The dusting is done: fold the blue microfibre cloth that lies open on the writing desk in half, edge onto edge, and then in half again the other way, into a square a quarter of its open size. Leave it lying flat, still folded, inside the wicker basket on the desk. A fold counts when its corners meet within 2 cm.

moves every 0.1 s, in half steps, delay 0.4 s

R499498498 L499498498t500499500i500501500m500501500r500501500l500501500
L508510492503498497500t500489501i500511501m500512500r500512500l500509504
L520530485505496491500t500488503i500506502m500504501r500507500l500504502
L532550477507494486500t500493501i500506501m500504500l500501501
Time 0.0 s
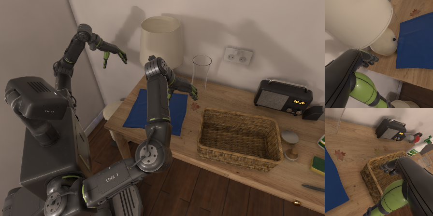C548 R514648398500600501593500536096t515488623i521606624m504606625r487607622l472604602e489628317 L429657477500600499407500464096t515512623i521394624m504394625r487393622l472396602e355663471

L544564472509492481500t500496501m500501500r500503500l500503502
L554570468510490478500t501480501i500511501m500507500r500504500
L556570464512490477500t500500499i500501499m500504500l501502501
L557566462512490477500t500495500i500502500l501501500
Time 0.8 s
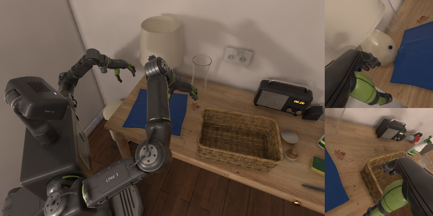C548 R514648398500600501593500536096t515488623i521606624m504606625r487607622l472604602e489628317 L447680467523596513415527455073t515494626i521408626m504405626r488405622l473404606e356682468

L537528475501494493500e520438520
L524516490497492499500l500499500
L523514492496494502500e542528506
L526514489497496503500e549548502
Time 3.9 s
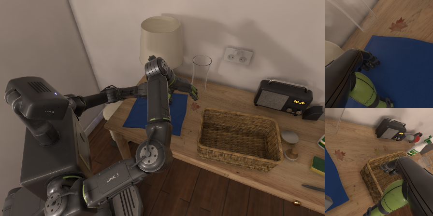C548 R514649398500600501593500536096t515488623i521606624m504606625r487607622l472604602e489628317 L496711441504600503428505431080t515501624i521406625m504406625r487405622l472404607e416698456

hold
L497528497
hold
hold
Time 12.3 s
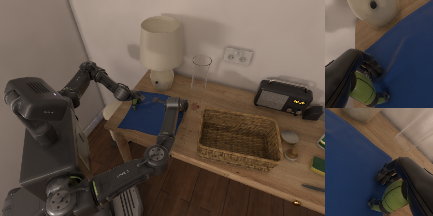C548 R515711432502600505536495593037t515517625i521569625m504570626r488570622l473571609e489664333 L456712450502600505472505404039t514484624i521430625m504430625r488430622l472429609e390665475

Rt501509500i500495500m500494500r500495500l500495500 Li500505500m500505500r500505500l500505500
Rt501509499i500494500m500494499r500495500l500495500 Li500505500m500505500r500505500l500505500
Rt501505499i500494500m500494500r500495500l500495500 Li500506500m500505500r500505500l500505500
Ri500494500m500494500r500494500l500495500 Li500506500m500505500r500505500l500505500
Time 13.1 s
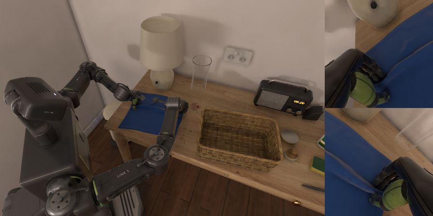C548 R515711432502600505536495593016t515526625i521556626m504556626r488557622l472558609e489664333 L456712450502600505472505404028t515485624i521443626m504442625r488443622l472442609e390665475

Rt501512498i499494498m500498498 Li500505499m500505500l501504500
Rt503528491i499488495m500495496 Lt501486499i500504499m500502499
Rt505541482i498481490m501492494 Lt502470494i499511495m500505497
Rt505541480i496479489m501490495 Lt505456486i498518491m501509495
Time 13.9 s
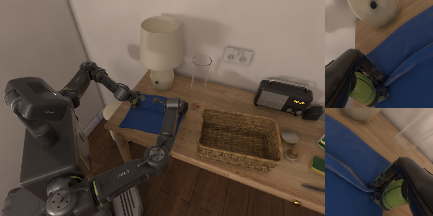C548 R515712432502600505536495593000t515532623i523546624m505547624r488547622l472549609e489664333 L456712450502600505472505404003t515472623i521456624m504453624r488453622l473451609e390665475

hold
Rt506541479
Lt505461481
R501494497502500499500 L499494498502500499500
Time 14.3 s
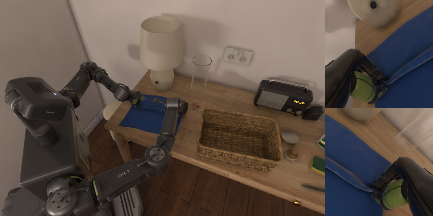C548 R515712432502600505536494593000t514533623i521548625m504547625r488547622l472549609e489664333 L456712450502600505472505404000t515470623i521454624m505455624r488453622l473451609e390665475

R503470497509502496500 L499470498510502498500
R503444497516502493500 L499444498517504495500e511474500
R500426496523500492500 L502428495523504492500
R500422496526500491500 L503424497525504491500e515418495
R504418498527502488500 L505420502529504492500e513392490
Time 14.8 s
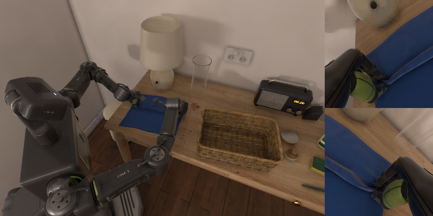C548 R515711432502600506536493593000t514534624i521548625m503547625r488547622l472549609e490663331 L456711451502600506472507404000t515469623i521453624m505454625r488453622l473451609e391665475

R505414502529502487500 L506414508531504491500e504396485
R510418507532502488500 L512418517530508489500e492416482
R516424511532502488500 L519424524530512489500e479446492
R521434519528504490500 L527434536528514490500m500511493e471480500
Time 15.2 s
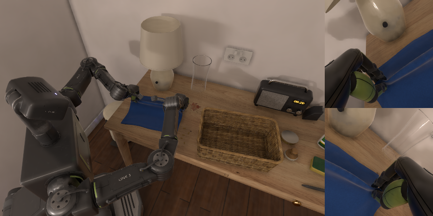C548 R516693432511596526536472589000t514535623i521549625m503547625r488547622l472549609e494658323 L457694452509596526469528409000t515468623i521453625m505454625r488453622l473451609e395649473

R526446524524504490500 L534446546524514490500e467500504
R523462523518502492500 L529462542518512492500e472506506
R517476514513502494500 L522474530513508494500e480504504
R509486505507502497500 L513484514507504495500e490504502
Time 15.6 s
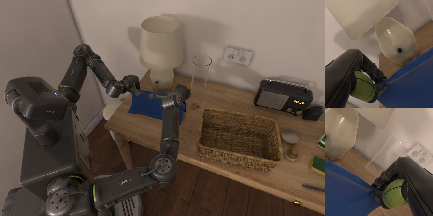C548 R519678435518588544534452581000t514535623i521549625m503547625r488547622l472549609e495656319 L461679457518588544466547419000t515468623i521453625m505454625r488453622l473451609e391637471

L503492503503502497500
hold
R499498498
hold
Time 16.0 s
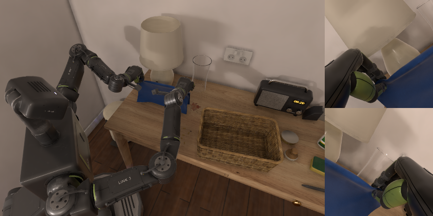C548 R524671440523581553533442574000t514535623i521549625m503547625r488547622l472549609e494657321 L467672466525582552463558427000t516467623i521452625m504453625r488453622l473451609e387637472

L498498496
hold
hold
hold
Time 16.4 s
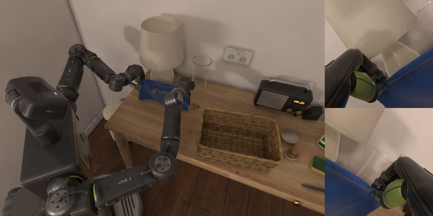C548 R524671440524581554533441574000t514535623i521549625m503547625r488547622l472549609e494657322 L467671466527581552463559428000t516467623i521452625m504453625r488453622l473451609e386638472

hold
hold
hold
hold
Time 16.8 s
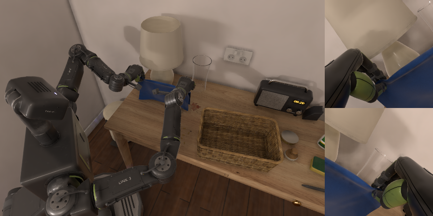C548 R524671440524581554533441574000t514535623i521549625m503547625r488547622l472549609e494657322 L467671466527581552463559428000t516467623i521452625m504453625r488453622l473451609e387638472

hold
hold
hold
hold
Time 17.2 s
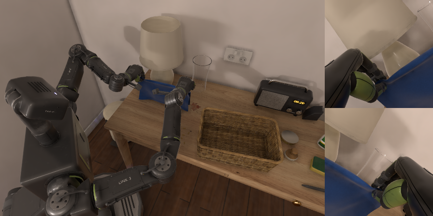C548 R524671440524581554533441574000t514535623i521549625m503547625r488547622l472549609e494657322 L467671466527581552463559428000t516467623i521452625m504453625r488453622l473451609e387638472

hold
hold
hold
hold
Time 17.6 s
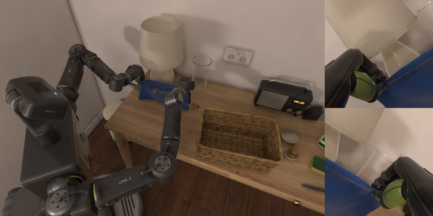C548 R524671440524581554533441574000t514535623i521550625m503547625r488547622l472549609e494657322 L467671466527581552463559428000t516467623i521452625m504453625r488453622l473451609e387638472

hold
hold
hold
hold
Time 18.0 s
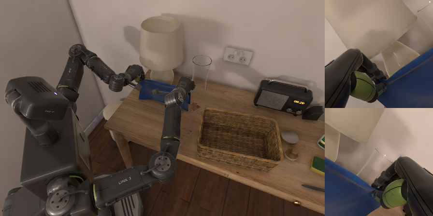C548 R524671440524581554533441574000t514535623i521550625m503547625r488547622l472549609e494657322 L467671466527581552463559428000t516467623i521452625m504453625r488453622l473451609e387638472

hold
hold
hold
hold
R498516495 L498516495
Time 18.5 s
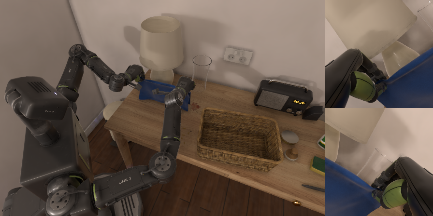C548 R524671440524581554533441574000t514535623i521550625m503547625r488547622l472549609e494657322 L467671466527581552463559428000t516467623i521452625m504453625r488453622l473451609e387638472

R495536489498500501500 L495536489498500501500
R489550474491500504500 L489550474492500506500
R482552460482500508500 L482554460483500510500
R476550445476500510500 L476548445477500512500
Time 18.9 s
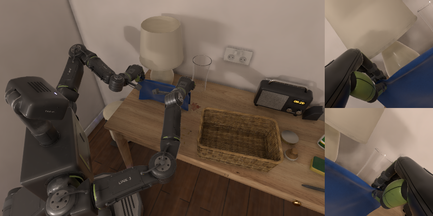C548 R524672440524581554533441574000t514535623i521550625m503547625r488547622l472549609e494658321 L467673465527581552463559428000t516467623i521452625m504453625r488453622l473451609e387638472

R473542440474500511500 L473542440475500513500e522496495
R474540441473500512500 L475540443473500514500e518496496
R477540449471500513500 L478540451472500515500e514502496
R480538459471500513500 L481540456472500515500
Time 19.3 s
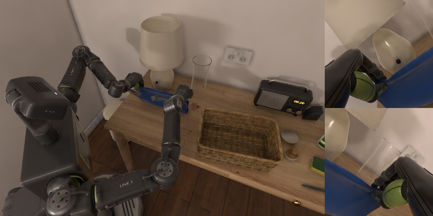C548 R519685431519589542536454581000t514535623i521549625m503547625r488547622l472549609e496660316 L463686456521589541459546421000t516467623i521452625m504454625r488453622l473451609e391640472

R483538462469500514500 L483538462472500515500
R484536463469498514500 L484534463472500515500
R485534465469498514500 L485532465472500515500
R485532467471500513500 L485530467470500516500
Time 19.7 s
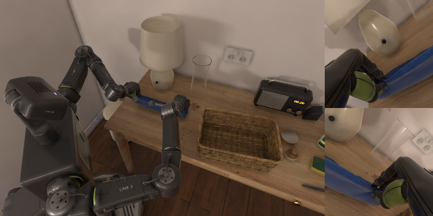C548 R515694421511596525539473588000t514535623i521549625m503547625r488547622l472549609e497657311 L458694446512596524456527414000t516467623i521452625m504454625r488453622l473451609e394640472

R486528469471500513500 L486530469470500516500
R487524471473500512500 L487524471473500512500
R487520475476500510500 L490520476478500510500
R489514481482500508500 L492514482484500509500
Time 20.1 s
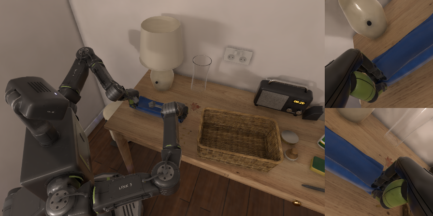C548 R511703412500600500541500591000t514535623i521549625m503547625r488547622l472549609e497656313 L454703437499600500454499411000t516467623i521453625m504454625r488453622l473451609e394643472

R494508487489500505500 L494508487488500507500
R499502492495500502500 L497502493
hold
hold
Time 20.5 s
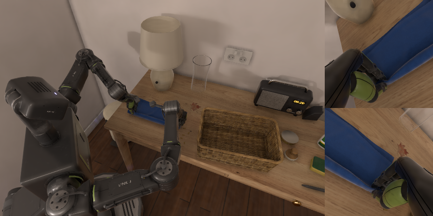C548 R509707407493599485540516590000t514535623i521549625m503547625r488547622l472549609e496655317 L452707433492599486455484412000t516468623i521453625m504454624r488453622l473451609e393645473

hold
Rt505535483i497480490m502492495r500502500l500502500 Lt504466484i498518490m501507495r500498500l499498500
Rt503516493i499497497m501505498r500508500l498510501 Lt501484494i500499499m500493499r500492500l497489501
Rt501493500i500517500m500520501r499522501l499522501 Lt500505500i500481501m499477501r499474502l498476501
Rt501483501i499523500m501524501r498523500l500522500 Lt499514501i500477501m499474501r500475500l501476500
Rt501479502i499520499m502518500r501514500l501514499 Lt499519502i499480499m499478500r500482499
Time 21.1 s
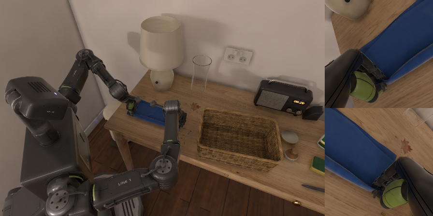C548 R509707406492598483540519590000t514535623i521549625m503547625r488547622l472549609e496655317 L452708432491598483455481413000t516468623i521453625m504454624r488453622l473451609e392646473

Rt500486501i499513499m502512499r501509499l501508499 Lt499512501i500487499m500490500l502493499
Rt500496500i500504500m501505500l501504500 Lt500504501i500495500m500497500
Rl501503500
Rt500501500 Lt500499500m500501500
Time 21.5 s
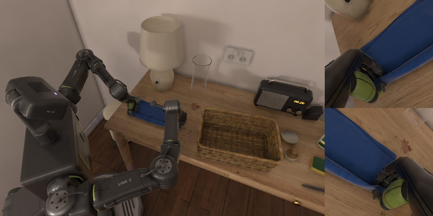C548 R509707406492598483540519590026t515526624i521568626m503568626r486569622l471571610e496655317 L452708432491598483455481413027t515474623i521434626m504431625r487429623l471427610e392646473

hold
hold
hold
L498496496
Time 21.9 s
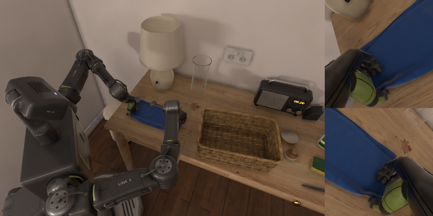C548 R509707406492598483540519590041t515519624i521575625m504575626r487575622l472577609e496655317 L452708432491598483455481413040t515481624i521426625m504426625r487425622l473423610e392646473

R499494498 L498494496
R499490498 L499490498
R499486498 L499488498
R497476497t500488500i500512500m500512500r500513500l500512500 L498476496499504498500t500507500i500493500m500493500r500493500l500493500
R496458495t500477500i500523500m500521500r500523500l500522496 L495456493501510497500e484482498
R495440489i500521500m500521500r500521500 L496446491501518497500
R496432482502504499500 L500448489502526495500
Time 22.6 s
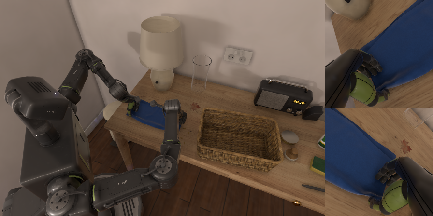C548 R509706406492598483540519590041t515519624i521575625m504575626r487575622l472577609e495655317 L452706432491598483455481413040t515481624i521426625m504426625r487425622l473423610e392645473

R496436476502506499500 L507464490502532495500
R496448467504508498500 L517478495502534495500
R497460460505508496500 L526488499502534495500
R499466452505510496500 L534492503501534493500
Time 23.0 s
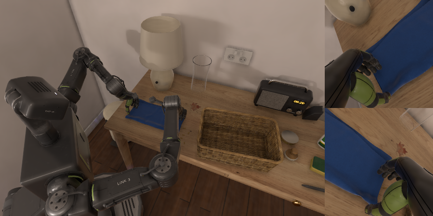C548 R508697405492598483540519590083t515498624i521597626m504596626r487597622l472597606e495649315 L452698431491598484447482417053t515487624i521419625m504419625r487418622l472417610e388642473

R499470448504510498500 L538494503501534493500
R501472443504510498500 L540496506501534493500
R503476442504510498500 L542496506503536492500
R503480442504510498500 L542496506503534492500e498500501
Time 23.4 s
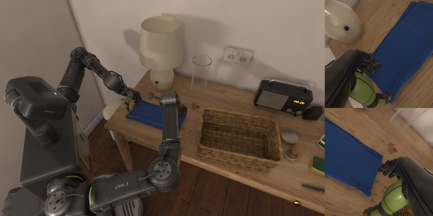C548 R508686397494599487547514587087t515496624i521598626m504598626r487598622l472599605e497644306 L457694431492599489425486436054t515488624i521419625m504419625r487418622l473417610e386643473

R503482446503508497500 L537496504501534493500
R504482450503508497500 L532496503501534493500
R505484452504508498500 L529500502501534493500
R505486452504508498500 L529502500503534492500
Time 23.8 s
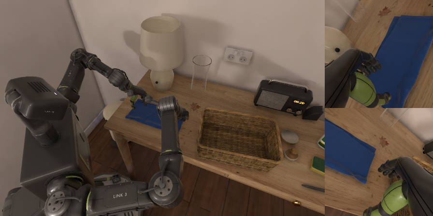C548 R508681385494599490553511584087t515496624i521598626m504598626r487598622l472599605e497642294 L466694432494599492410491457054t515488624i521419625m504419625r487418622l473417610e386645474

R505488452504508498500 L528502499503534492500
R506488454504508498500 L528504499501534493500
R508488453503508497500 L527504501501534493500
R508488453503508497500 L526508499501534493500
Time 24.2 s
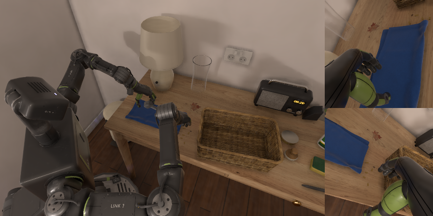C548 R509678376496600493558508581087t515496624i521598626m504598626r487598622l472599605e496641283 L472694433496600494402495479054t515488624i521419625m504419625r487418622l473417610e386646474

R507490451504508498500 L526510499501534493500
R507492451504508498500 L524510500503534492500
R508494455504508498500 L522510499503532492500
R508494459504506498500 L522510499502530495500
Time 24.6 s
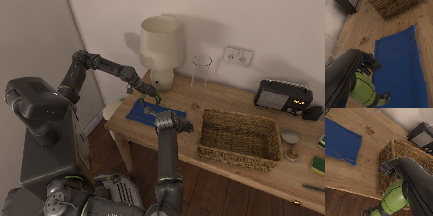C548 R511676366498600496563505578087t515496624i521598626m504598626r487598622l472599605e494642273 L479695434499600496400499504054t515488624i521419625m504419625r487418622l473417610e388648474

R507496466501506497500 L517510499502526495500e514500498
R504498474501504497500 L513506499500518496500
R502498484 L506502499501510497500
hold
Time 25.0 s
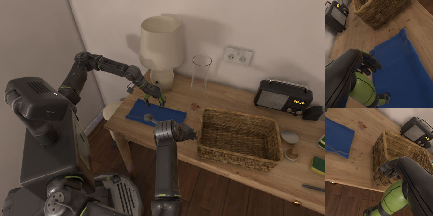C548 R513675357499600499568501574087t515496624i521598626m504598626r487598622l472599605e491644264 L484698434503600498404504529054t515488624i521419625m504419625r487418622l473417610e391650474

L497498499500502500500
L497498499
hold
hold
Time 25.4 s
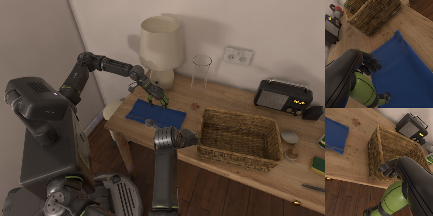C548 R514675352500600500569500572087t515496624i521598626m504598626r487598622l472599605e490644260 L487700434505600498409505540054t515488624i521419625m504419625r487418622l473417610e392650474

R493500525t500507501i500495500m500495500r500495500l500495502 L490498502t500494500i500505500m500505500r500505500l500503500
R488502551500498500500t500513501i500489500m500489500r500489500l500490504 L479496507
R484508577500496500500t500512500i500489500m500489500r500489500 L470496516i500505500r500505500l500503500
R485512590500496500500t500509500i500490500m500488500r500489500l500489502 L464496518i500502500m500501500r500503500l500504500
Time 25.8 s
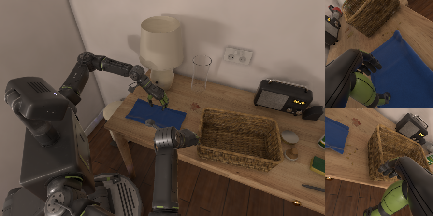C548 R514675352500600500569500572087t515496624i521598626m504598626r487598622l472599605e490644261 L487700434505600498409505541054t515488624i521419625m504419625r487418622l473417610e392650474

R484518597500494500500t500509500i500489500m500488500r500489500l500487500e521492591 L463496516501500502500t501488498i500507499m500503500
R485522596500494500500t499510500i500489500m500489500r500489500e515494589 L463496516t500496500i500503500m500501500
R489528594500494500500t500509500i500496500m500494500r500495500l500497499 L463496516t501488498i500507499m500504499
R493530593500494500500t500502500i500496500m500496500r500496500l500499500 L462498517t499505501i500497500m500501500
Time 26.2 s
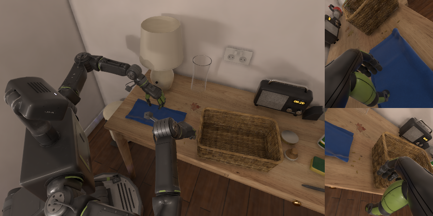C548 R511677367500600500568501574062t516509625i521586626m504586626r487586622l472587610e495643274 L481699437505600498409505541044t515482624i521424625m504423625r487424622l472421610e386652475

R495536592t500498500i500499500m500499500 L462500517
R497540587502496499500t500503499i500495499m500498499 L463502516m500499501
R500548583502496499500t500501500i500499500m500500499 L465506515
R504552579502496499500t500506499i500497499m500499499 L466508513501500502500
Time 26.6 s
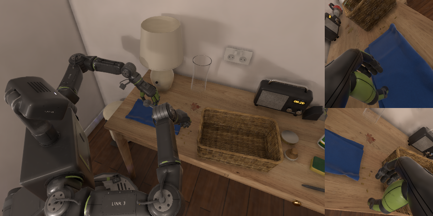C548 R509683389499600498564502577043t515518625i521577626m504575626r487577622l472578609e497643294 L473699441504600498409505541030t516473623i521430625m504427624r487425622l472423610e377653475

R505554572502496499500t500501500i500501500m500501500 L469510514
R506550563502496499500 L473510512
R507538545 L479508507
R506526528t500499500 L485504505
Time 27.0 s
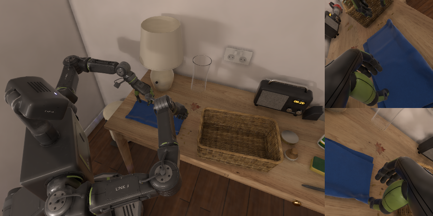C548 R509695410499600498561502579038t515520624i521573625m504574625r488575622l472577609e496648312 L465701445504600498409504541040t515480624i521425625m504426625r487425622l472423610e369656475

R503512512
hold
R501496497500500500500 L498498496
hold
